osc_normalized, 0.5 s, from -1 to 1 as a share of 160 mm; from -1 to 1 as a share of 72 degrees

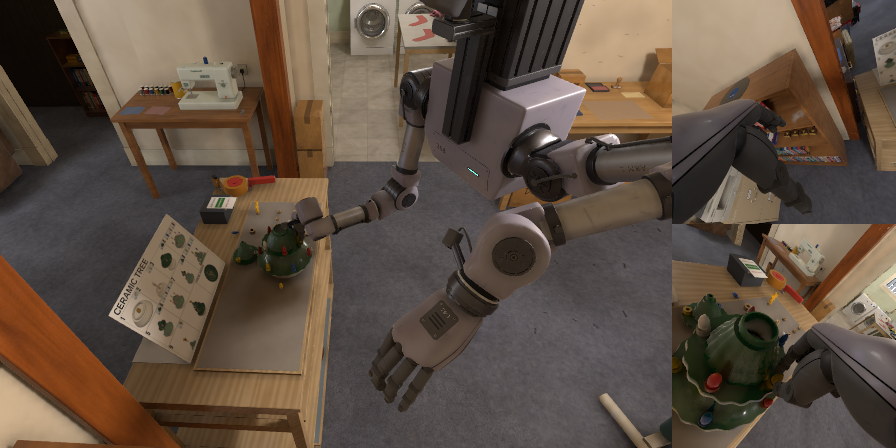R 397 -372 1021, 3 1 -100, -13 -99 -1, 1, tips 14 34 124, 21 55 126, 5 45 63, -12 43 56, -28 40 51. L 488 386 1466, 0 0 -100, -100 0 0, 96, tips 15 12 123, 26 -105 124, 5 -106 125, -16 -106 122, -40 -102 103. Base. Camera 695 591 1996, -31 -67 -68, -89 45 -4

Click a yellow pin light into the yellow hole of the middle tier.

[0.000, 0.000, 0.000, 0.000, 0.000, 0.000, 0.89, -0.006, -0.053, 0.008, 0.007, 0.055, 0.008, 0.000, 0.000, 0.000, 0.000, 0.000, 0.000, 0.000, 0.000, 0.000, 0.000, 0.000, 0.000, 0.000, 0.000, 0.000, -1.00, 0.000, 0.000, 0.000, 0.000, 0.000, 0.000, 0.000, 0.000, 0.000, 0.000, 0.000, 0.000, 0.000, 0.000, 0.000, 0.000, 0.000, 0.000]
